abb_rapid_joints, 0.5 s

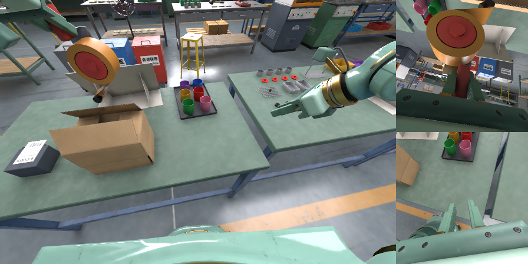R joints 129 82 -113 135 106 -70 41, 428 -266 1084, 47 32 -82, 57 -82 0, 26. L joints 119 62 -80 111 105 -95 -100, 553 295 1259, 74 -7 -67, 1 100 -9, 22. Torso joints 329. Base. Head -3 52. Camera 145 -4 1358, 62 -4 -79, -6 -100 0
T_ROB_R: MoveAbsJ [129.2,81.5,-113.2,135.3,106.4,-70.3,41.1], vmax, fine, tool0;
T_ROB_R: g_MoveTo 26.1;
T_ROB_L: MoveAbsJ [119.3,62.2,-80.3,110.9,105.2,-94.7,-99.8], vmax, fine, tool0;
T_ROB_L: g_MoveTo 21.9;
Set_torso [328.9];
Set_base [0.0,0.0,0.0];
Set_head [-3.3,51.9];

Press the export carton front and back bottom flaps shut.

T_ROB_R: MoveAbsJ [129.2,82.0,-113.2,135.3,106.5,-70.3,40.6], vmax, fine, tool0;
T_ROB_L: MoveAbsJ [119.6,62.0,-80.3,111.0,105.4,-94.9,-99.4], vmax, fine, tool0;
T_ROB_L: g_MoveTo 0.4;
Set_base [-22.2,98.0,5.1];
Set_head [-3.4,51.9];
